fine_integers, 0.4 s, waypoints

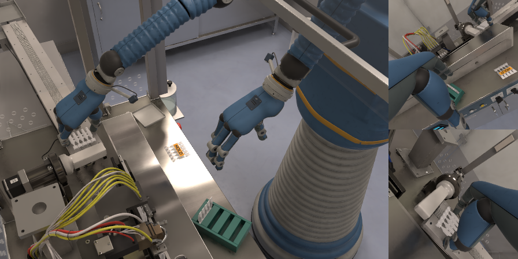R 1021 -269 151, 8 -30 -95, 97 25 1, 52, tips 25 21 198, 26 129 200, 10 70 119, -19 65 106. L 594 86 241, 0 0 -100, -100 0 0, 154, tips 26 17 196, 37 -167 198, 7 -168 200, -22 -169 194. Camera 1086 761 1155, -31 -62 -72, -89 45 0
102079,-26940,15059,17591,22764,-2722,5235,2547,2110,19790,2602,12875,19962,1041,6994,11938,-1861,6461,10645,59384,8606,24118,22203,-22224,-41,15360,2642,1729,19639,3711,-16705,19850,706,-16767,19956,-2208,-16855,19366

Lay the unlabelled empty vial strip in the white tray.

102057,-26977,14838,17585,22777,-2733,3709,2623,2722,19786,2706,12038,19936,1042,6943,11538,-1861,6461,10245,59415,8609,24056,22209,-22221,-20,15360,2642,1729,19639,3711,-16705,19850,706,-16767,19956,-2208,-16855,19366
